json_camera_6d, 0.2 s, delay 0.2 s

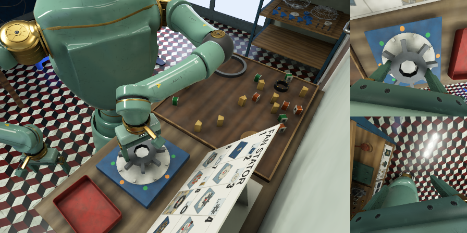R -478 205 911, -1 65 76, -100 -2 0, 110. L -99 102 699, -2 66 75, -87 37 -34, 85. Base. Camera 1491, 1 -66 -75
{"right": {"position": [-0.478, 0.205, 0.911], "rotation": [-0.015, 0.755, -0.655, -1.000, -0.020, 0.000], "gripper": 0.110}, "left": {"position": [-0.099, 0.102, 0.699], "rotation": [0.501, 0.657, -0.563, -0.865, 0.367, -0.341], "gripper": 0.085}, "base": [0.000, 0.000, 0.000]}

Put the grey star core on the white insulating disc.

{"right": {"position": [-0.478, 0.205, 0.911], "rotation": [-0.015, 0.755, -0.655, -1.000, -0.020, 0.000], "gripper": 0.110}, "left": {"position": [-0.100, 0.106, 0.703], "rotation": [0.501, 0.656, -0.564, -0.865, 0.367, -0.342], "gripper": 0.076}, "base": [0.000, 0.000, 0.000]}
